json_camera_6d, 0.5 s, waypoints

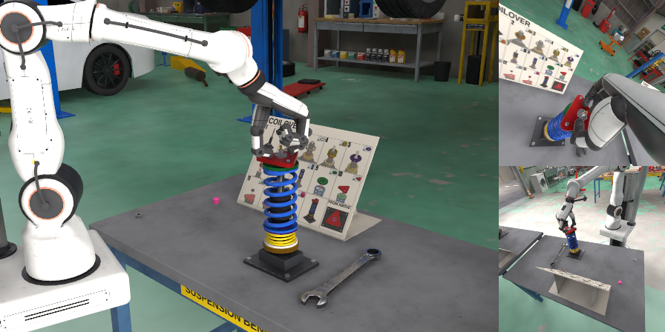R 75 -21 1330, 2 95 31, 92 -14 37, 21, tips 24 37 154, 24 97 156, 9 62 105, -14 59 91, -31 56 83. Camera 1391, -2 -95 -31
{"arm": {"position": [0.075, -0.021, 1.330], "rotation": [-0.400, -0.277, 0.874, 0.916, -0.141, 0.375], "gripper": 0.021, "thumb": [0.024, 0.037, 0.154], "index": [0.024, 0.097, 0.156], "middle": [0.009, 0.062, 0.105], "ring": [-0.014, 0.059, 0.091], "little": [-0.031, 0.056, 0.083]}}

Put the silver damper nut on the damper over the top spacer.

{"arm": {"position": [0.075, -0.046, 1.322], "rotation": [-0.404, -0.272, 0.874, 0.915, -0.139, 0.379], "gripper": 0.022, "thumb": [0.024, 0.037, 0.155], "index": [0.024, 0.096, 0.156], "middle": [0.009, 0.062, 0.105], "ring": [-0.014, 0.058, 0.093], "little": [-0.030, 0.056, 0.085]}}
